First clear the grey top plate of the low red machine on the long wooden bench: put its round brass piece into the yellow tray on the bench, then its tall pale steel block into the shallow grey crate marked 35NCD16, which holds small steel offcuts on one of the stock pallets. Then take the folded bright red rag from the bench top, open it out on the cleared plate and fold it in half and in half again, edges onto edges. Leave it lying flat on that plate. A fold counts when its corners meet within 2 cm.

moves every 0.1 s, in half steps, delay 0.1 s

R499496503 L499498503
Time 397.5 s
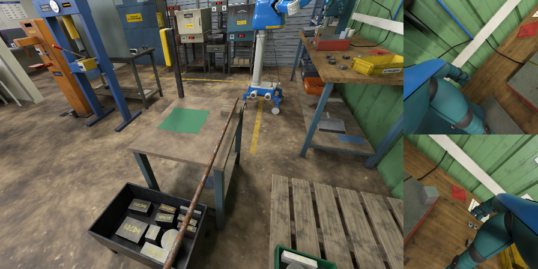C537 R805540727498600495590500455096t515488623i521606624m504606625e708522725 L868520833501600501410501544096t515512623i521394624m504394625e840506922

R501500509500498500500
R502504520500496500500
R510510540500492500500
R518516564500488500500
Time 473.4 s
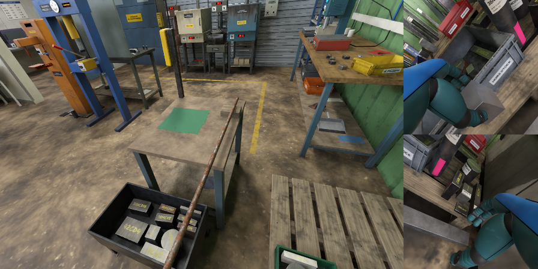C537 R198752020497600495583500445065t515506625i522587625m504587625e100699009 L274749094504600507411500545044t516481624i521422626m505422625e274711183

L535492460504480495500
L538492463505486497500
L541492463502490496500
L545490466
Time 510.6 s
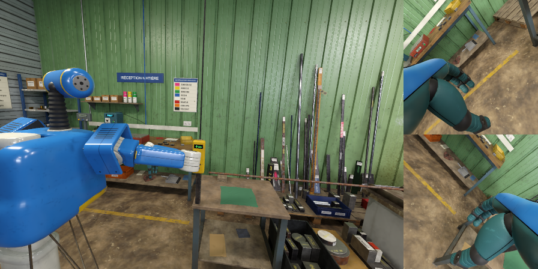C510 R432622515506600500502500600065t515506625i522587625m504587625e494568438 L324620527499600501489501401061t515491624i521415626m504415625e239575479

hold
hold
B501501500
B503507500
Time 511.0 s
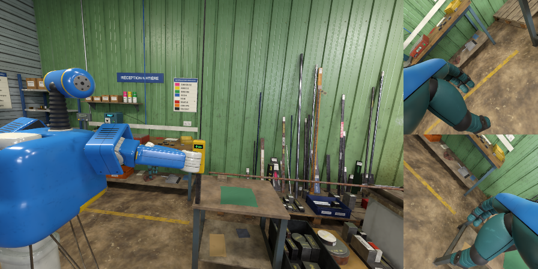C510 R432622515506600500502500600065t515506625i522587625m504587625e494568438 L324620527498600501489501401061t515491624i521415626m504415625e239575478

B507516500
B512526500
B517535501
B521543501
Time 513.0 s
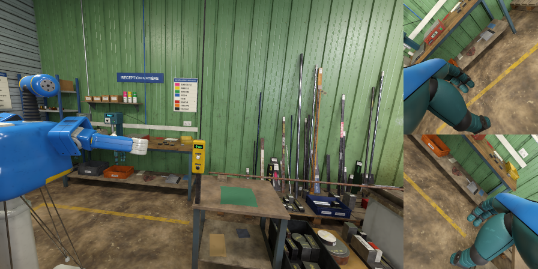C510 R352621566507600500501500600065t515506625i522587625m504587625e416568489 L244621577499600501490501401061t515491624i521415626m504415625e162575528

B509502500
B512503500
B517505500
B522507500
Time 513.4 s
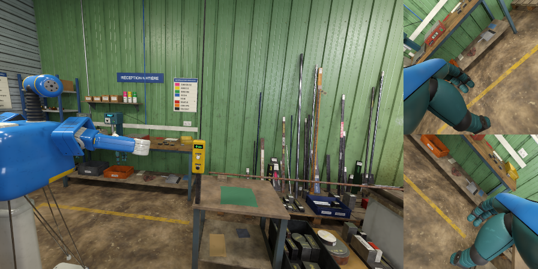C510 R354622569506600500501500600065t515506625i522587625m504587625e416568493 L245620580498600502490501401061t515491624i521415626m504415625e161575531

B526507500
B529508500
B533509500
B537510500
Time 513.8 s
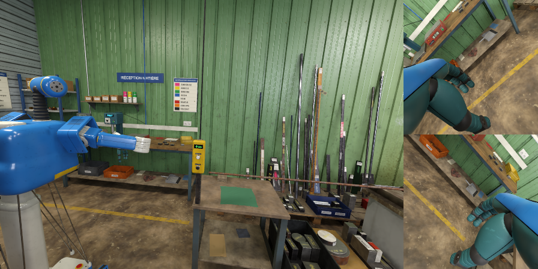C510 R351621581506600500501500600065t515506625i522587625m504587625e414568504 L243620592498600501490501401061t515491624i521415626m504415625e159575541

B541511500
B544512500
B547513500
B551514500
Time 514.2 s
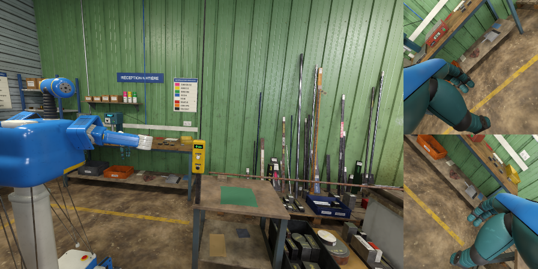C510 R349622599506600500501500600065t515506625i522587625m504587625e411568521 L240620610498600501490501401061t515491624i521415626m504415625e157575558

B554515500
B557516500
B559517500
B561517500
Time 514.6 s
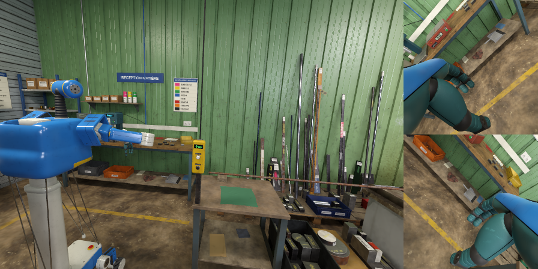C510 R345622623506600500501500600065t515506625i522587625m504587625e408568544 L237620634498600501490501401061t515491624i521415626m504415625e153575582

B564518500
B566518500
B569519500
B570519500
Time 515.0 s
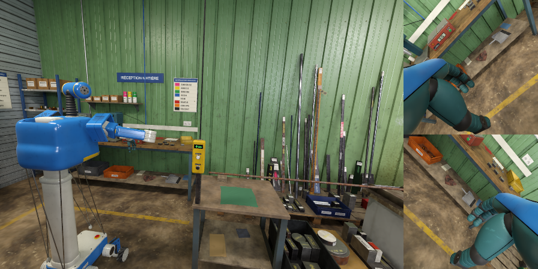C510 R341621651506600500501500600065t515506625i521587625m504587625e404568571 L233620662498600501490501401061t515491624i521415626m504415625e149575609

B571520500
B573520500
B575521500
B575521500
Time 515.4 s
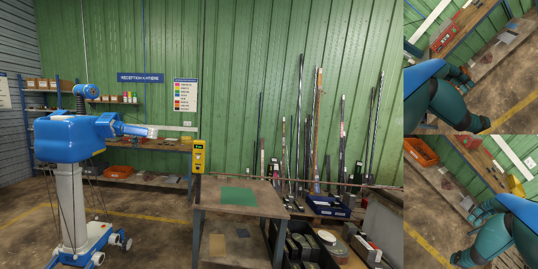C510 R336622682506600500501500600065t515506625i522587625m504587625e399568602 L228620693498600501490501401061t515491624i521415626m504415625e145575640

B576521499
B576521499
B574521500
B576521500
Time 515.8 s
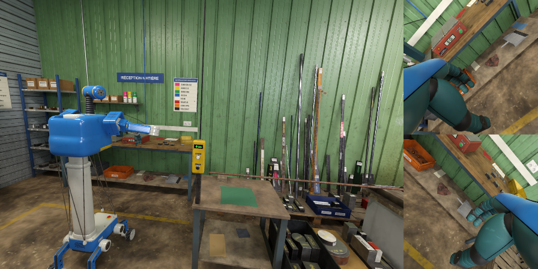C510 R331622715506600500501500600065t515506625i522587625m504587625e395568634 L223620726498600501490501401061t515491624i521415626m504415625e140575673

B576521500
B574521500
B574521500
B572520500
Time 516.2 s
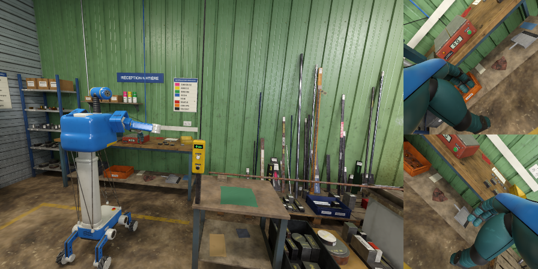C510 R327622747506600500501500600065t515506625i522587625m504587625e390568667 L218620758498600501490501401061t515491624i521415626m504415625e135575705

B572520500
B570519500
B569519500
B566519500
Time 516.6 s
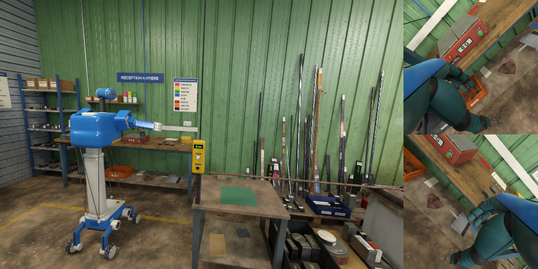C510 R322622778506600500501500600065t515506625i522587625m504587625e385568698 L214620789498600501490501401061t515491624i521415626m504415625e130575736

B565518500
B562517500
B559516500
B556516500
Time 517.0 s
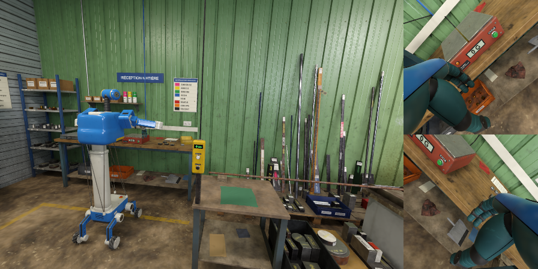C510 R318622806506600500501500600065t515506625i522587625m504587625e381568726 L210620817498600501490501401061t515491624i521415626m504415625e126575764

B553515500
B551514500
B548513500
B543512500
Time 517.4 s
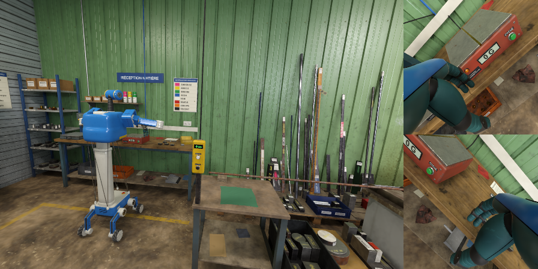C510 R314621829506600500501500600065t515506625i522587625m504587625e377568750 L206620840498600501490501401061t515491624i521415626m504415625e123575788

B540512500
B537510500
B533509500
B529508500
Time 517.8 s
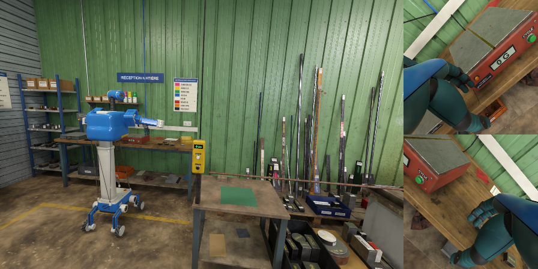C510 R312622846506600500501500600065t515506625i522587625m504587625e375568768 L204620857499600501490501401061t515491624i521415626m504415625e120575806

B525507500
B522506500
B517505500
B513504500
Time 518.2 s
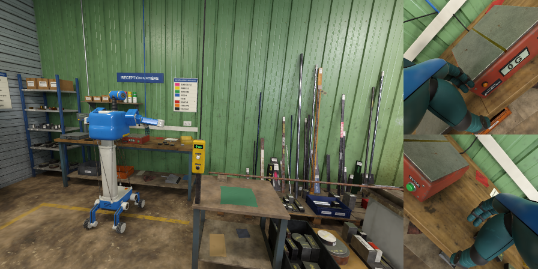C510 R310622856506600500501500600065t515506625i522587625m504587625e373568779 L202620867498600501490501401061t515491624i521415626m504415625e118575817

B509502500
B505501500
hold
hold
